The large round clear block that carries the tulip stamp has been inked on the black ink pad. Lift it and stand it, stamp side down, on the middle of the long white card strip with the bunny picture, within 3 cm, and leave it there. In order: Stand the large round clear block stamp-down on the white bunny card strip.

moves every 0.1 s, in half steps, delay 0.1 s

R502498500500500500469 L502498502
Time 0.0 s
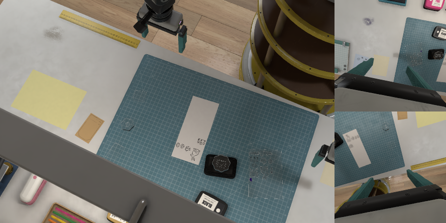C570 R488802414500600500410500544110e546688462 L602804315500600500410500544110e642700385

R510502489
R518506470
R529512447
R540518427500498500500 L504500501
R546522415
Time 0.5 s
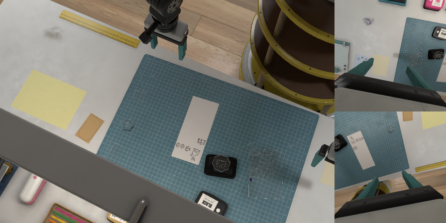C570 R492805405500600500410500544079e546689458 L602804315500600500410500544110e642700385

R548522412
R549522410498498502500
R551522410 L502498502
R551524410500498500500
R549524410500498500500
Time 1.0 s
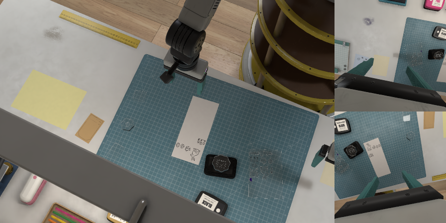C570 R505812379500600500409500542079e548695443 L602804315500600500410500544110e642700385

R549526410
R549526410498498500500
R548528412498496500500
R546530411
R546534413
